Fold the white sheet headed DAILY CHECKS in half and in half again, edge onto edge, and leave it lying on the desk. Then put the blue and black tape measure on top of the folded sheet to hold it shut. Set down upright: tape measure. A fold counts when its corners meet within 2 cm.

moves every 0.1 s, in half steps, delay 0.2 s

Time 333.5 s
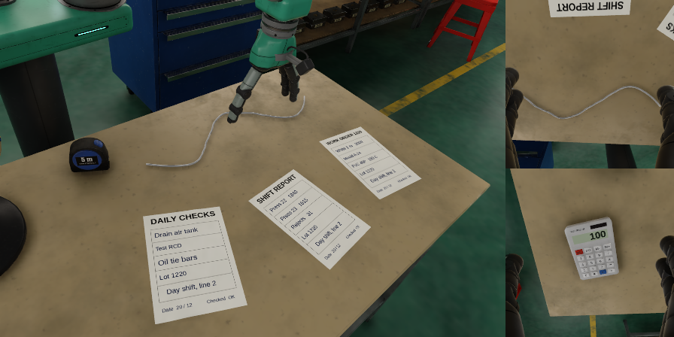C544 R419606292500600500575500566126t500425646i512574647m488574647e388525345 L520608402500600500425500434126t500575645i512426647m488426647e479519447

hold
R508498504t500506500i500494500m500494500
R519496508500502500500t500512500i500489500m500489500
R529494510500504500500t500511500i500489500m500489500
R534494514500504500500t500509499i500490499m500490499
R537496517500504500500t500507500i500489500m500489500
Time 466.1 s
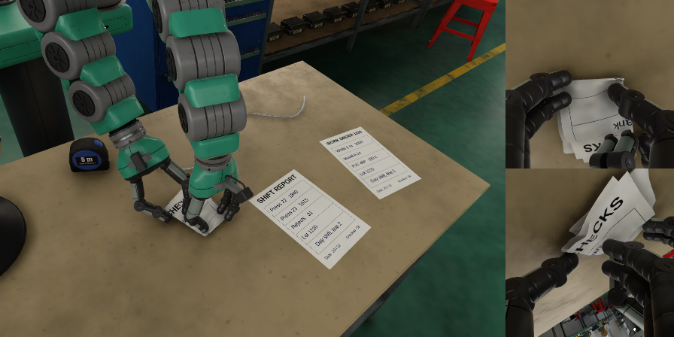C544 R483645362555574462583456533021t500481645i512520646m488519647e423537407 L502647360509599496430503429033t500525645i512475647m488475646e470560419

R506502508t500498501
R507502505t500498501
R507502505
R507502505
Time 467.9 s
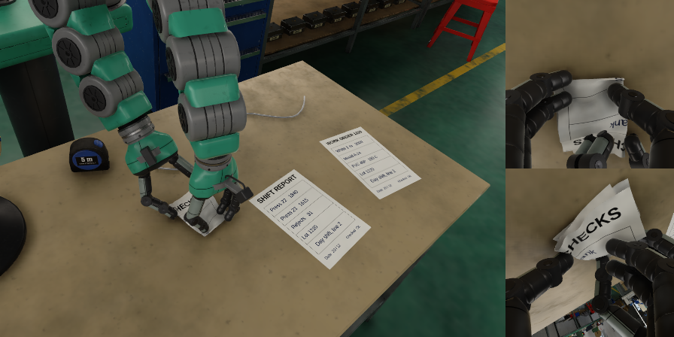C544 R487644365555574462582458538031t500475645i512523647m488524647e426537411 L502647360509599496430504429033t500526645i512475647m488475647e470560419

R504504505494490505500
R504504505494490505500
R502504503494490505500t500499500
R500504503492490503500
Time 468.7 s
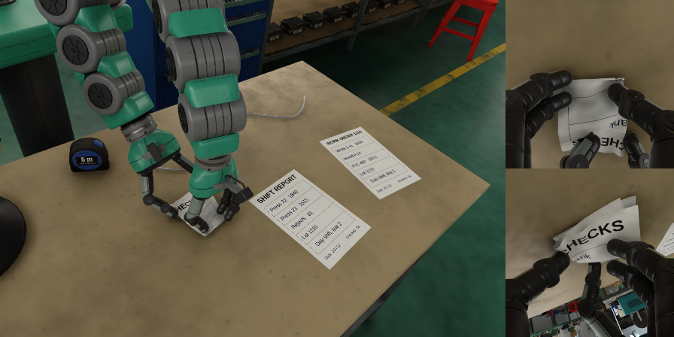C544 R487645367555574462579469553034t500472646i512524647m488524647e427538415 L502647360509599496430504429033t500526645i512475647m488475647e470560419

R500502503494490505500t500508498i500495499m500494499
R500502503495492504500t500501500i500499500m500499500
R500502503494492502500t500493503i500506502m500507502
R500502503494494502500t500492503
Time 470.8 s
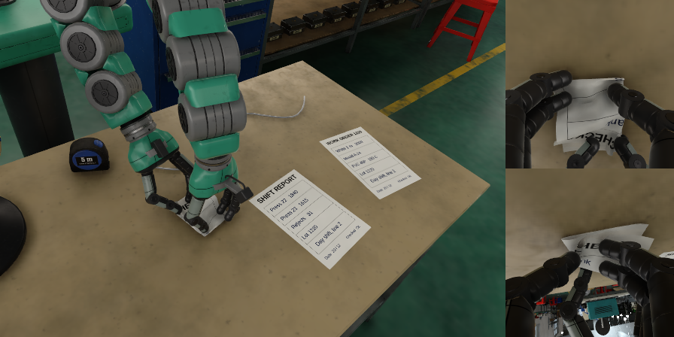C544 R487646368555574462566489574016t500483645i512517646m488516646e428540420 L502647360509599496430504429033t500525645i512475647m488475647e470560419

R499504498498498501500
hold
Rm500499500
R500504500
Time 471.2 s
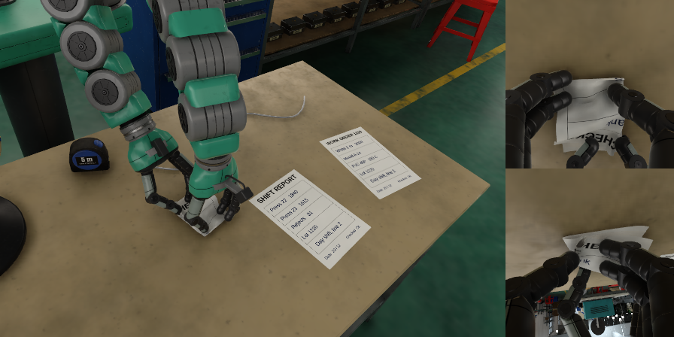C544 R486646368555574462565491576018t500482645i512517646m488517647e428540421 L502647360509599496430504429033t500525645i512475647m488475647e470560419

hold
R500506500t500501500
R500508500
hold
hold
R499510498 Lm500500499
hold
R499508498
Ri500499501
Lm500500501
hold
R500510500
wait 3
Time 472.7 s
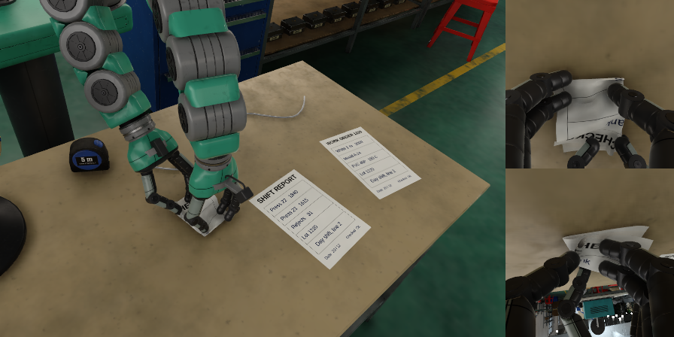C544 R486646368556574462565490576017t500482646i512517646m488516647e428540421 L502647360509599496430504429033t500525645i512475647m488475647e470560419

R496508495504508499500i500500501
R495506491510514497500t500497500i500503501m500503500
R497504490508512497500t500494500i500506501m500507500
R499504493504506499500t500493500i500506500m500507500
R502504496502504499500i500505500
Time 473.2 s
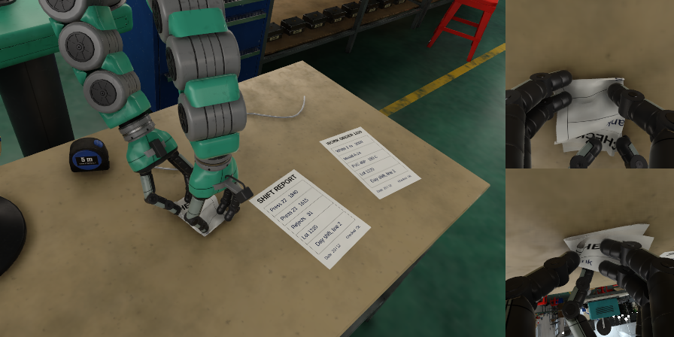C544 R486646368555575462568486572018t500482646i512518646m488516647e427539419 L502647360509599496430504429033t500525645i512475647m488475647e470560419

R502504499502504499500i500505500m500503500
R500504497502504499500
R500504497503504498500t500497501
Rt500496501i500500501
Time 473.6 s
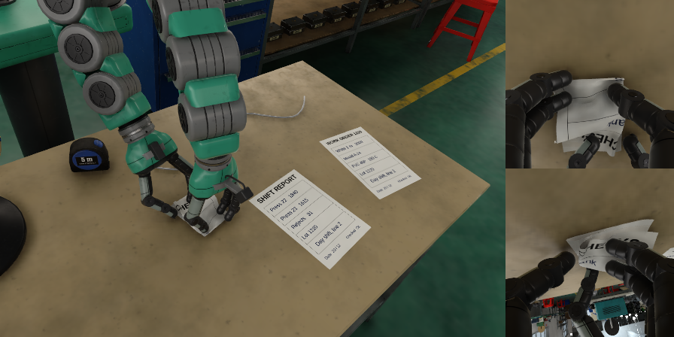C544 R486646367554575462571484569029t500477645i512524646m488523647e428539418 L502647360509599496430504429033t500525645i512475647m488475647e470560419

Ri500499500
Rt500495501
hold
Rt500494501
Rt500494502
hold
Rt500494502
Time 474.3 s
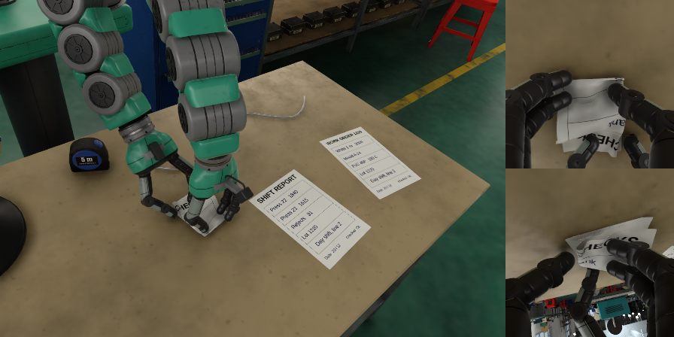C544 R486646367555574462571483568030t500477645i512524646m488524647e428540418 L502647360509599496430504429033t500525645i512475647m488475647e470560419

R499504498498498501500t500493502
R496504498
R496504498498496501500
R498504497498496504500
R498502497498496504500 Lt500506501m500500499
R498502497497496502500t500494501
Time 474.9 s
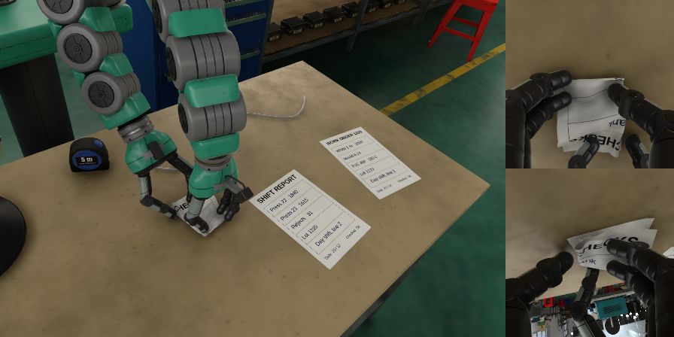C544 R485646367555574462570484570031t500476645i512524646m488524647e427540419 L502647360509599496430504429033t500525645i512475647m488475647e470560419

R498502497497496502500t500495501
R499502498498496501500 Lt500505502
R499502498498496501500t500498501 Lt500504502i500501500
Rt500500499m500499500 L498516501t500497500i500505499m500502500
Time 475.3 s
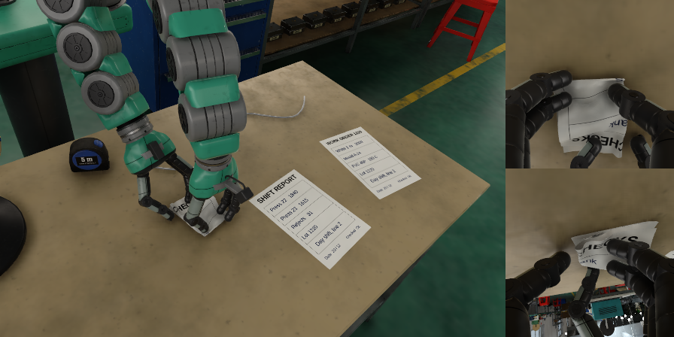C544 R485646367554575461568488572034t500472646i512524646m488524647e427539419 L502647360509599496430504429033t500526645i512475647m488475646e470560419

Rt500506498i500497499m500496499 Lt500493499i500508498m500506499
Rt500511497i500493499m500493498 Lt500492498i500508498m500507499
Rt500512497i500491498m500492498 Lt500494499i500504499
Rt500498501i500500501m500503501 Lt500496500i500501500m500505500
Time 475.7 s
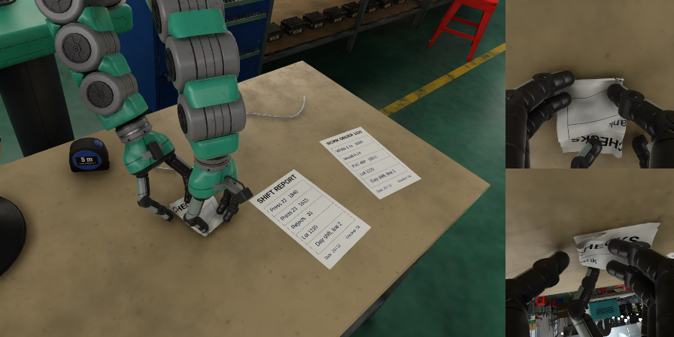C544 R485646366554575462567489573034t500473646i512525646m488523647e427539418 L502647360509599496430504429030t500524644i512479646m488475646e470560419

L501516502t500498501i500498501m500504500
Rt500494502 Lt500499501i500497501m500503500
R503506500i500504501 Lt500500501i500497501
R503508500 L502518503m500503500
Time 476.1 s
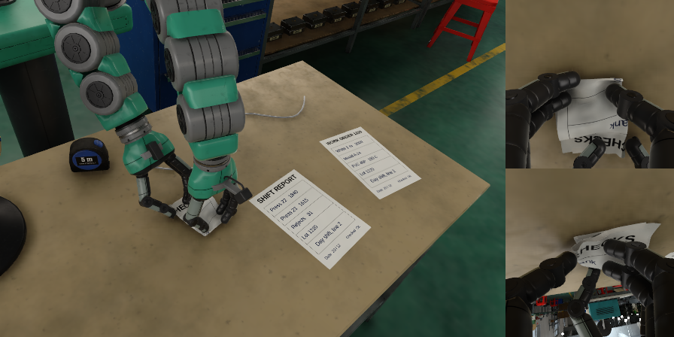C544 R485646366554575462567489573026t500477645i512521646m488521646e427539418 L502647360510599496430504429028t500523644i512483645m488475646e470561418

R500508500i500505502 Lt500501501
R500508500500500500500i500506503 Li500499500m500502500
R500510500i500506503 L501516504
Ri500507503 Li500499500
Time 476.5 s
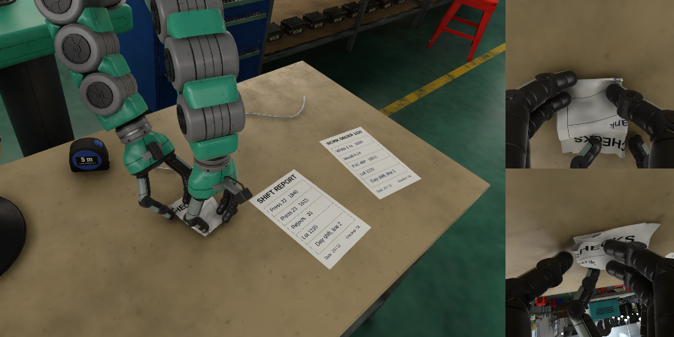C544 R485646366555575462567488573029t500475646i512521645m488523647e427539418 L502647360510599496430504429029t500524644i512480646m488475646e470561418

L501516502t500501501
Ri500508503
R503508500 Li500499500
Ri500509503
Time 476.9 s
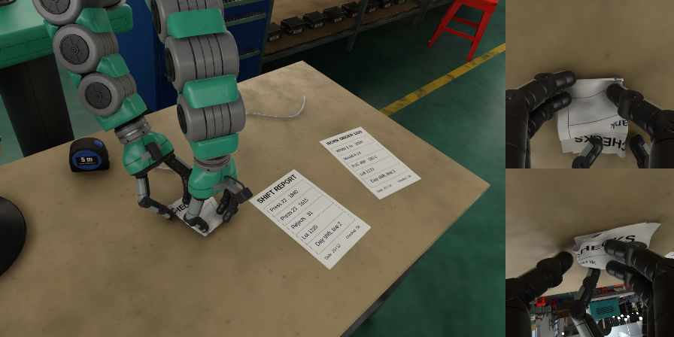C544 R485646366555574462567488573030t500475646i512521646m488523647e427539417 L502647360509599496430504429030t500524644i512479646m488475646e470560418

hold
Ri500510503
hold
Ri500511504
R502500499502502499500
R503498500505508496500i500512504
R506500501505510496500
R506500501i500502500
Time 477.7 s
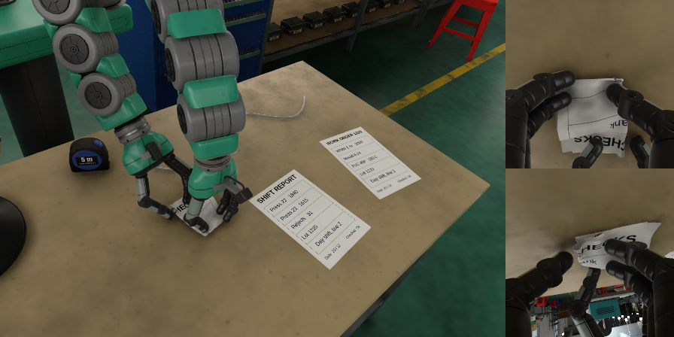C544 R484646366555575462567488573030t500475646i512522646m488523647e427539417 L502647360509599496430504429030t500524644i512479646m488475646e470560418

R504500502502502499500i500499499
R504500502502502499500i500496498
R504500502502504499500i500494498
R507500502502504499500i500494498
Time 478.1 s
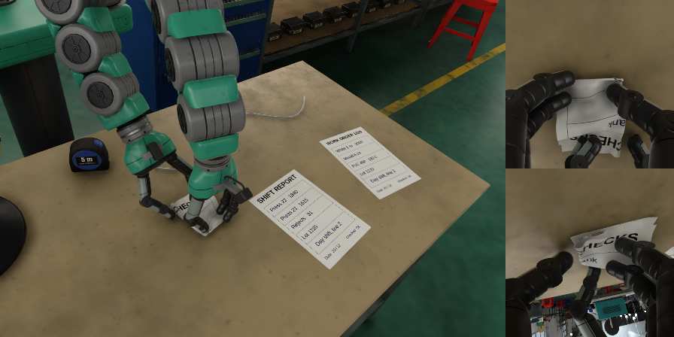C544 R485646367555575462570484569035t500475646i512531649m488523647e427539418 L502647360509599496430504429030t500524644i512479646m488475646e470560418

R504500502503504498500
R504500502
R503500500502502499500
R503502500502502499500
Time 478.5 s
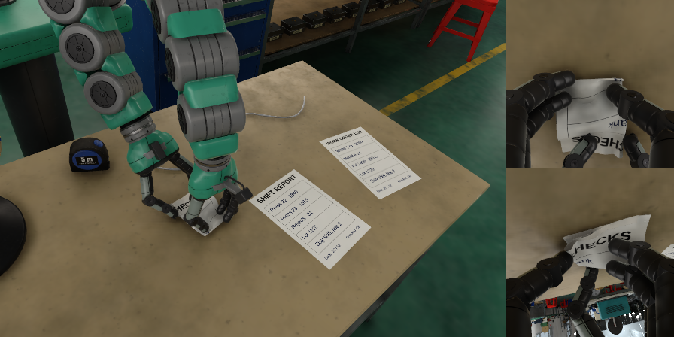C544 R486646367555574462572482567031t500475646i512525647m488523647e428539418 L502647360509599496430504429030t500524644i512479646m488475646e470560418

R501502502
hold
hold
hold
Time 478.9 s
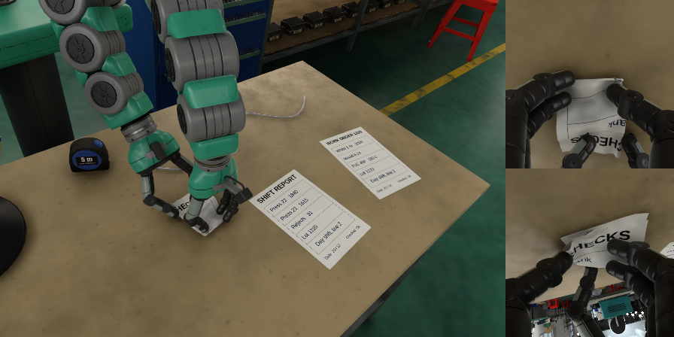C544 R487646367555574462573481566031t500475646i512524646m488523647e428539418 L502647360509599496430504429030t500524644i512479646m488475646e470560418

R500504500
R500506500498498501500
R500508500497496502500
R502510499497494502500
R502510499497492502500t500499500
R503508500497492502500
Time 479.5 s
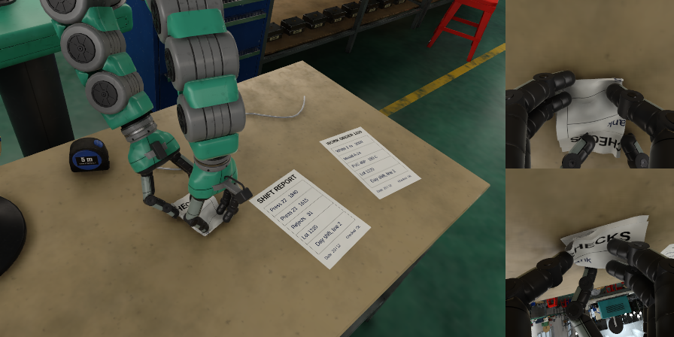C544 R487646367555574461572483567031t500476645i512524646m488523647e428540419 L502647360509599496430504429030t500524644i512479646m488475646e470560418

R503508500497494502500
R503510500497494502500
hold
Rt500499501
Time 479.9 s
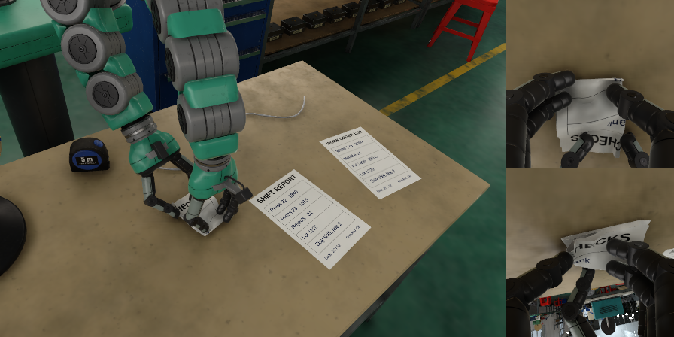C544 R487646367555574462569486571031t500476645i512524646m488523647e428540420 L502647360509599496430504429030t500524644i512479646m488475646e470560418

R499512498
Ri500501502
hold
R500510500t500498501
hold
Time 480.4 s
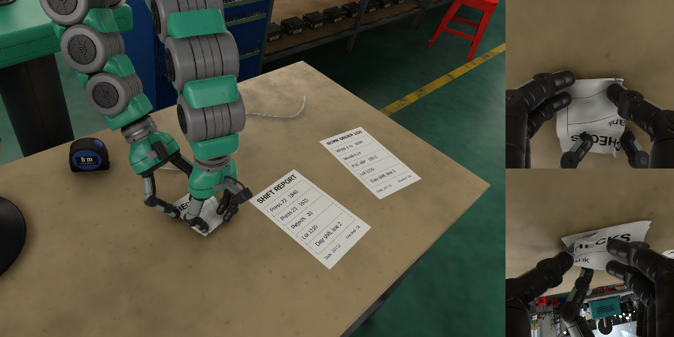C544 R487646367555574462568486572030t500476645i512524646m488523647e428540419 L502647360509599496430504429030t500524644i512479646m488475646e470560418

hold
hold
Rt500498501
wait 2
L501504502
Ri500502501 L501506502
Rt500497500 L501502502
L501496502
